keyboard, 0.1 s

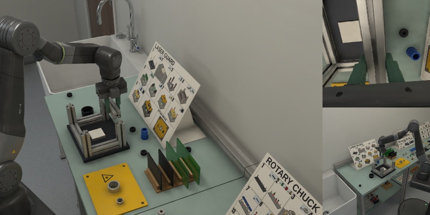R -200 890 1286, -2 100 4, 90 0 43, 30. Base. Camera 1923, -1 57 82, 100 1 0

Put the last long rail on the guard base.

> f3 x30
